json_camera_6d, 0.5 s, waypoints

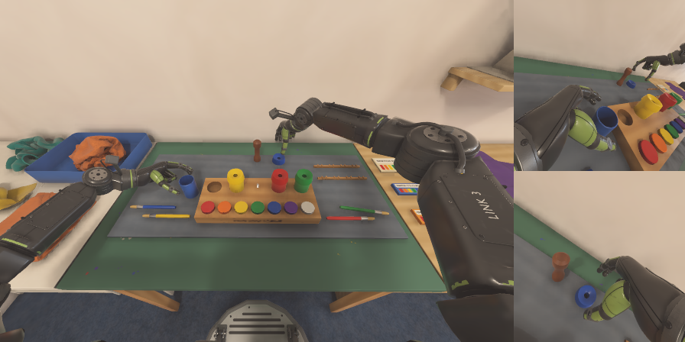R 100 -111 714, -17 71 68, -9 -70 71, 79, tips 15 -1 125, 24 93 125, 6 94 125, -10 41 60, -22 40 54. L -261 34 605, 86 44 26, -14 69 -71, 85, tips 15 4 124, 24 -96 125, 6 -96 125, -10 -40 60, -22 -40 55. Base. Head 0 45. Camera 531, 0 -71 -71
{"right": {"position": [0.100, -0.111, 0.714], "rotation": [-0.982, -0.054, -0.183, -0.093, -0.702, 0.706], "gripper": 0.079, "thumb": [0.015, -0.001, 0.125], "index": [0.024, 0.093, 0.125], "middle": [0.006, 0.094, 0.125], "ring": [-0.010, 0.041, 0.060], "little": [-0.022, 0.040, 0.054]}, "left": {"position": [-0.261, 0.034, 0.605], "rotation": [0.489, -0.571, -0.660, -0.145, 0.693, -0.706], "gripper": 0.085, "thumb": [0.015, 0.004, 0.124], "index": [0.024, -0.096, 0.125], "middle": [0.006, -0.096, 0.125], "ring": [-0.010, -0.040, 0.060], "little": [-0.022, -0.040, 0.055]}, "base": [0.000, 0.000, 0.000], "head": [0.000, 0.785]}

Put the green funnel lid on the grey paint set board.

{"right": {"position": [0.170, -0.097, 0.629], "rotation": [-0.894, -0.230, -0.385, -0.128, -0.692, 0.711], "gripper": 0.079, "thumb": [0.015, -0.001, 0.125], "index": [0.024, 0.094, 0.125], "middle": [0.006, 0.094, 0.126], "ring": [-0.010, 0.041, 0.065], "little": [-0.022, 0.039, 0.058]}, "left": {"position": [-0.211, -0.030, 0.541], "rotation": [0.580, -0.506, -0.638, -0.161, 0.697, -0.699], "gripper": 0.088, "thumb": [0.016, 0.006, 0.125], "index": [0.024, -0.098, 0.126], "middle": [0.006, -0.098, 0.125], "ring": [-0.010, -0.040, 0.064], "little": [-0.021, -0.039, 0.060]}, "base": [0.000, 0.000, 0.000], "head": [-0.004, 0.783]}
